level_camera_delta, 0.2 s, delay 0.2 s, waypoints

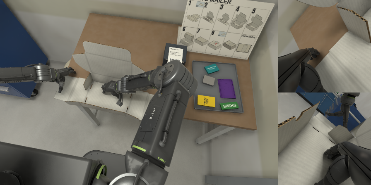R -135 838 369, -2 100 2, -91 -3 41, 81, tips 13 -9 104, 17 86 105, 2 83 105, -11 87 102, -24 85 87. L -377 839 440, -5 98 -17, -32 -18 -93, 81, tips 13 31 89, 18 -110 90, 4 -110 91, -10 -111 87, -26 -106 69. Base. Camera 1652, 1 91 42, 100 -1 0

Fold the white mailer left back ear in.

R499501498499499499499t500503501i500500500m501502500r500500500l500501500 L494508476500502500500t500500500i500500500m500500500l499500501 B500500500
